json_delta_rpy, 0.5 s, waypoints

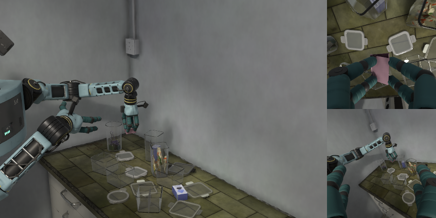R 410 -66 464, 0 99 -13, 93 -5 -36, 112, tips 19 -66 131, 19 66 131, -19 66 131, -19 -66 131. L 460 488 219, -5 9 -99, 52 -85 -10, 16, tips 18 17 128, 19 -15 129, -19 -15 129, -19 17 129. Camera 873 -1295 896, -13 94 -30, 99 14 0

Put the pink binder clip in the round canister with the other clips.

{"right": {"position": {"x": -0.1, "y": 0.3, "z": 0.1}}, "left": {"position": {"x": -119.2, "y": 181.9, "z": -4.1}, "rotation": {"roll": 7.6, "pitch": 9.4, "yaw": -0.8}, "grip": 0.01, "thumb": {"thumb_x": 0.0, "thumb_y": -18.5, "thumb_z": -7.5}, "index": {"index_x": 0.0, "index_y": 33.9, "index_z": -23.0}, "middle": {"middle_x": 0.0, "middle_y": 33.9, "middle_z": -23.0}, "ring": {"ring_x": 0.0, "ring_y": -31.6, "ring_z": -16.7}}}
